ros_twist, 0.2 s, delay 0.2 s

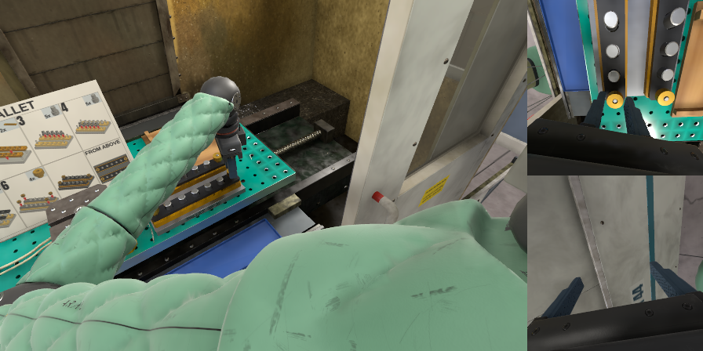R 240 -276 725, 81 8 -58, -57 -10 -81, 110. L 708 174 1019, 0 0 -100, 98 -19 0, 31. Base. Camera 135 370 1568, 64 -32 -70, -49 -87 -4

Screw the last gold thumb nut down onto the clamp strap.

right_twist: {linear: {x: 0.000, y: 0.000, z: 0.000}, angular: {x: 0.00, y: 0.00, z: 0.00}}
right_gripper: {position: 0.110}
left_twist: {linear: {x: -0.002, y: 0.000, z: -0.003}, angular: {x: 0.00, y: -0.02, z: 0.21}}
left_gripper: {position: 0.031}
cmd_vel: {linear: {x: 0.000, y: 0.000}, angular: {z: 0.00}}
